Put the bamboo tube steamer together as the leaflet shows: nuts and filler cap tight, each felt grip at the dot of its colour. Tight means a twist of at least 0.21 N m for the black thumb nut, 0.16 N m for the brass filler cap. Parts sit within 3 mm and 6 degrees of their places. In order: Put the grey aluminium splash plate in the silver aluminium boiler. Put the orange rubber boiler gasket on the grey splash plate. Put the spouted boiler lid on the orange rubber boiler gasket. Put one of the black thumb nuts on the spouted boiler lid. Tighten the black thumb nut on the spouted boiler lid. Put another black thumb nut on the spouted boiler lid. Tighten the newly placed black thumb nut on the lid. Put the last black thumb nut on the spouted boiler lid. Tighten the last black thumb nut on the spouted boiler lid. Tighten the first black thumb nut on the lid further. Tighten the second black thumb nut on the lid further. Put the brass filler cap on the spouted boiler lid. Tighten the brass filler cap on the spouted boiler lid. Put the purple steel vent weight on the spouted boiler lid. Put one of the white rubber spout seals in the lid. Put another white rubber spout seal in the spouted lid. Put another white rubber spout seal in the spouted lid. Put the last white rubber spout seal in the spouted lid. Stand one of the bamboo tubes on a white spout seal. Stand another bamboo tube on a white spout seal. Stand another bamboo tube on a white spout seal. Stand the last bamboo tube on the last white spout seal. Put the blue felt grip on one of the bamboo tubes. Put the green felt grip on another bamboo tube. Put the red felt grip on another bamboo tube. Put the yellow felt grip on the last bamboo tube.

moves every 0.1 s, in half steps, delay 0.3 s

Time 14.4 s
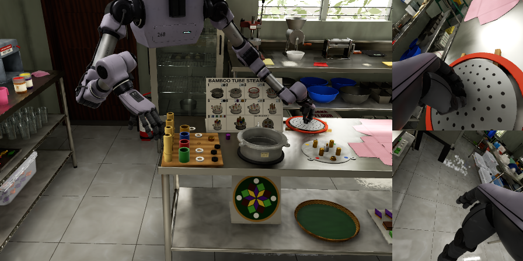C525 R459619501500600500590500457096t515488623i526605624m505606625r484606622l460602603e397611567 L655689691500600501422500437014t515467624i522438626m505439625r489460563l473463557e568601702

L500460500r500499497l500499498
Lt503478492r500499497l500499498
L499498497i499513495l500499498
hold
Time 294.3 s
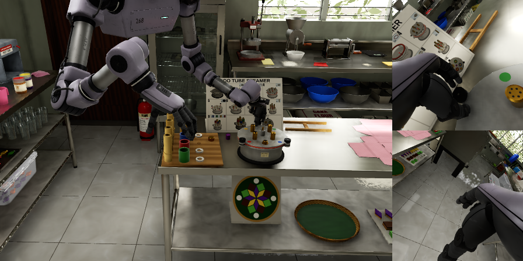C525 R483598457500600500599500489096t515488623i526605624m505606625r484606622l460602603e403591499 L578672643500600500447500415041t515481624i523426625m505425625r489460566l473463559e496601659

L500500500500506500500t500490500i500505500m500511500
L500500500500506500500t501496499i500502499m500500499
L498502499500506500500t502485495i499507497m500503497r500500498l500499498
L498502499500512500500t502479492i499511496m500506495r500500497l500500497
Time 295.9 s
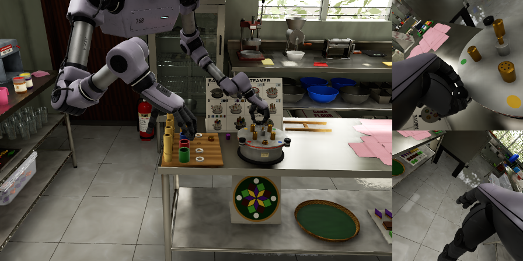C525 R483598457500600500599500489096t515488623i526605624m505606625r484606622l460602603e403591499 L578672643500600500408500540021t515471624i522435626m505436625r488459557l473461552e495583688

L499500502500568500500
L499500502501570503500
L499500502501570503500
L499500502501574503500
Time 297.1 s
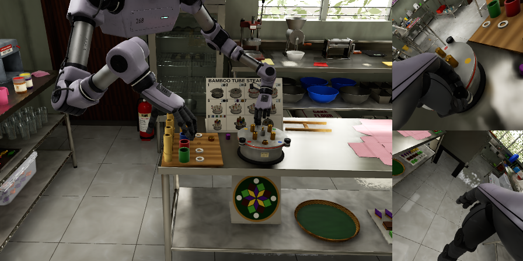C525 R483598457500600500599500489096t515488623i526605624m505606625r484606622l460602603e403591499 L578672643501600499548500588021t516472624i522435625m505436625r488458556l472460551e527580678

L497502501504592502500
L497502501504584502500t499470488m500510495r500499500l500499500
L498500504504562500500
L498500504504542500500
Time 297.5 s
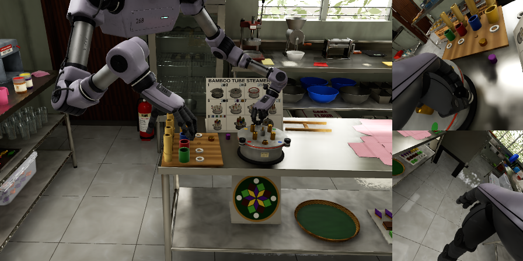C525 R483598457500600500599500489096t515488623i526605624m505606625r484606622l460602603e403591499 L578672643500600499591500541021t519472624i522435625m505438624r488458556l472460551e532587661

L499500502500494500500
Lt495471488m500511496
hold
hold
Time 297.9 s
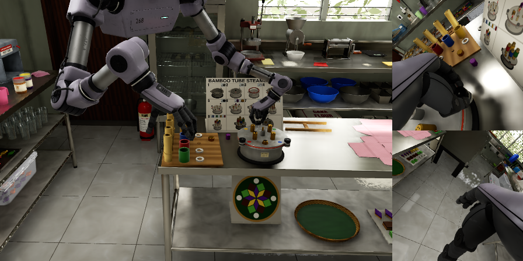C525 R483598457500600500599500489096t515488623i526605624m505606625r484606622l460602603e403591499 L578672643500600499599500517021t519471624i522436625m505436624r488457556l472459551e532589656

hold
L499500497
hold
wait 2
L500500496500498500500t498476492i499513496m500511496
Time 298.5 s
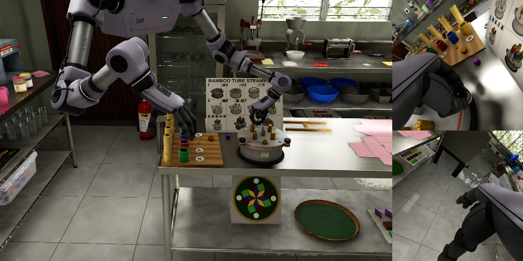C525 R483599457500600500599500489096t515488623i526605624m505606625r484606622l460602603e403591499 L578672644500600499598500522021t517471624i522436625m505435625r488457556l472459551e533589657

L501500494500496500500t499489497i500506498m500505498
L501502494500494500500t500501500i500499500m500499500
L501502494500494500500
L500500496500494500500m500499500
L500500496500488500500t499500500i500499500m500499500
L501502498501452498500t499501500i500498500m500498500
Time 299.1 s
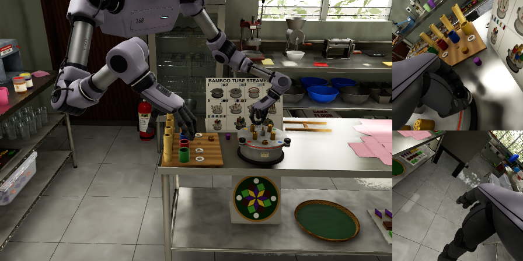C525 R483599457500600500599500489096t515488623i526605624m505606625r484606622l460602603e403591499 L578672643500600499597501524023t517473624i522435625m505435625r488457556l472459551e533589657

L501502498501420498500t499505499i501494499m500494500r500501502l500501502
L498498504500438500500t498507499i501491499m500492500r500502506l501502505
L499498502497472501500t498506500i501494500m500494500r500503507l501502506
Lt499502501r500502506l500502505
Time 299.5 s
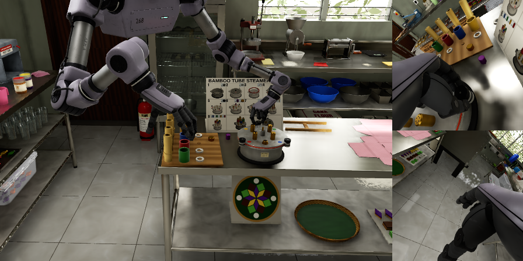C525 R483598457500600500599500489096t515488623i526605624m505606625r484606622l460602603e403591499 L578673642500600499592500540027t517475624i522432626m505433625r488457556l472459551e532588660

Lr500501504l500501503
Lt500499500r500500503l500500502
hold
L499500502l500500501
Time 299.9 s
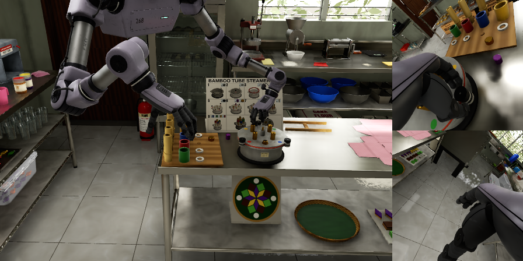C525 R483598457500600500599500489096t515488623i526605624m505606625r484606622l460602603e403591499 L578672642500600499577500563041t515482624i523425625m505426625r489460563l473462557e531585668

hold
hold
hold
L501502503502502501500t500499500i500501500m500501500
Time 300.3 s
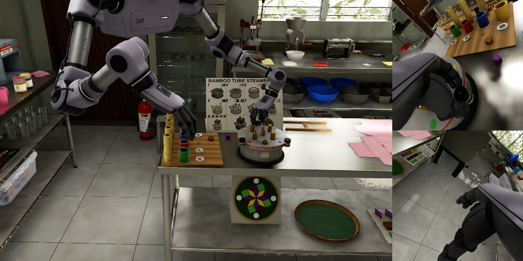C525 R483598457500600500599500489096t515488623i526605624m505606625r484606622l460602603e403591499 L578672643500600499577500563040t515481624i523425625m505426625r489460566l473462559e531585668

L501502503504504502500t500495500i500505500m500505500
L500502500502506501500t500492500i499508500m500508500
L501500498501506498500t500489500i499510500m500510500
L500500500501506498500t500490500i499511500m500511500
L500500500500506500500t500497499i500502499m500501499
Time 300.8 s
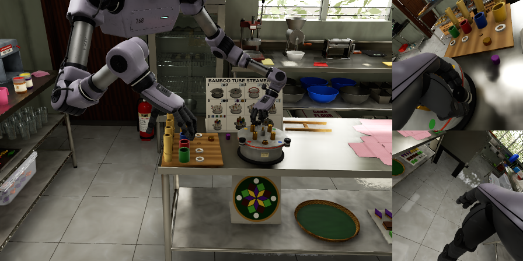C525 R483598457500600500599500489096t515488623i526605624m505606625r484606622l460602603e403591499 L578673643500600500579500561032t515477624i523430625m505430625r489460566l473462559e531585666

Lt501486495i500506497m500504497r500500498l500500498
L499500502500504500500t503475490i499511495m500509494r500500497
L499500502500506500500t503472489i499514496m500512495l500500497
L498498499502508501500t503472490i499515496m500513495r500500497
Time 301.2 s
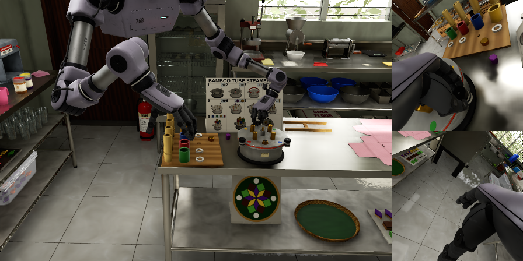C525 R483598457500600500599500489096t515488623i526605624m505606625r484606622l460602603e403591499 L578673643500600500581500558024t515473624i522433625m505435625r489460565l473462559e531586666

L498498499502514501500r500500497l500500498
L498500499500520500500i499515495l500500498
L498500499500522500500t503472489r500500497l500500498
L497500501500524500500
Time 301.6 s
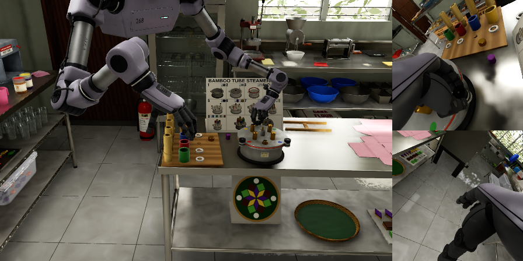C525 R483598457500600500599500489096t515488623i526605624m505606625r484606622l460602603e403591499 L578673643500600501585500553021t515472624i522435625m505436624r489460561l473462556e532586664

L497500501500524500500t501472489r500499497l500499498
L497498501502524501500
L497498501502520501500
L499500502500514500500t498472489m500510496r500499499l500499498
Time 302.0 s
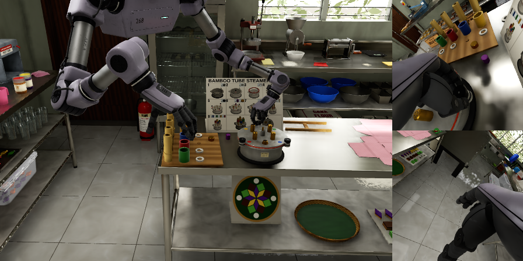C525 R483598457500600500599500489096t515488623i526605624m505606625r484606622l460602603e403591499 L578673643501600500592499540021t518471624i522435625m505437624r489460559l473462554e532587661

L498500504500510500500
L496498503502510501500t496472489r500499499
L496498503502510501500
L496500503499510502500
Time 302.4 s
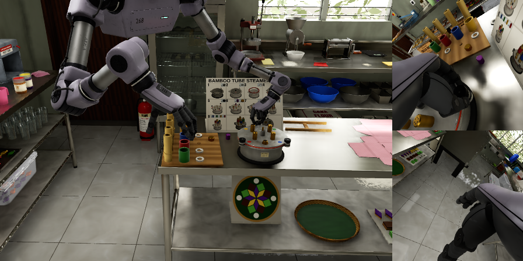C525 R483598457500600500599500489096t515488623i526605624m505606625r484606622l460602603e403591499 L578673643501600500596499529020t520471624i522434625m505437624r488458557l472461551e532589658

L498500504499510502500t495472489r500499500l500499500
L496500503500510500500
L497500501500498500500
Lt493472489
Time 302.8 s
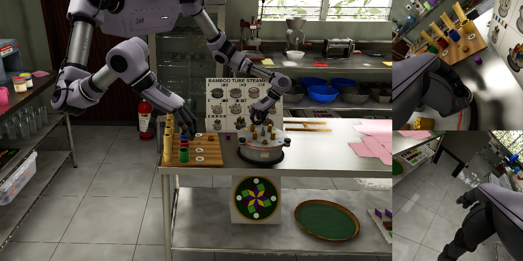C525 R483598457500600500599500489096t515488623i526605624m505606625r484606622l460602603e403591499 L578673643500600500597500523020t520471624i522434625m505437624r488457556l472460551e533589656

hold
hold
hold
Lt496483495i499509498m500506498
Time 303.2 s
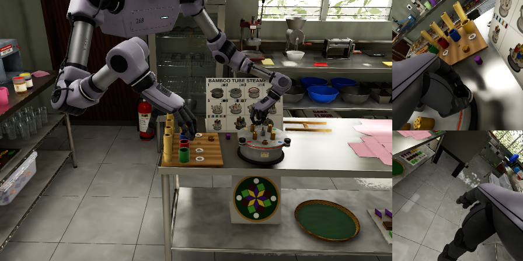C525 R483598457500600500599500489096t515488623i526605624m505606625r484606622l460602603e403591499 L578673643500600500597500525021t519471624i522434625m505437624r488457556l472460551e533589657

Lt499497500i500502500m500501500
Lt500501500i500499500m500499500
hold
Li500499500m500499500
Lt499500500i500499500m500499500
Lt499503500i500496500m500496500
Lt497508500i501492500m500491500r500502504l500501503
Lt496511499i501491500m500489500r500503506l501502505
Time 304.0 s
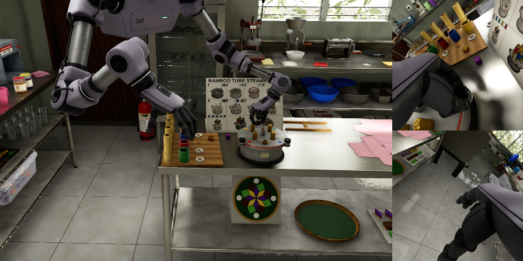C525 R483598457500600500599500489096t515488623i526605624m505606625r484606622l460602603e403591499 L578673643500600500597500525026t519474624i522433625m505435625r488457556l472460551e533589657

Lt497507500m500492500r500503507l501502506
Lt498502500i500498500m500497500r500501505l500501505
Lr500500504
Ll500500502
